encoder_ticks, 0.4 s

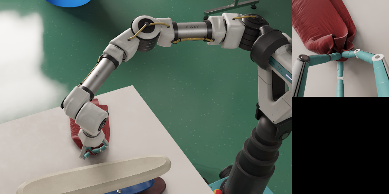R joints 97 24 -113 56 -87 89 120, 650 -224 24, -15 -30 -94, -5 95 -29, 5, tips 0 -4 198, 10 5 198, -10 5 198. Torso joints 282. Base. Camera 1144 724 1336, -43 -58 -69, -86 49 12
3156,2321,767,2687,1060,3066,3410,5,0,-4,198,10,5,198,-10,5,198,282,0,0,2048

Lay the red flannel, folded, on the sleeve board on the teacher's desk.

3142,2266,750,2621,1052,3097,3361,0,0,2,196,1,1,195,-3,1,196,282,0,0,2048
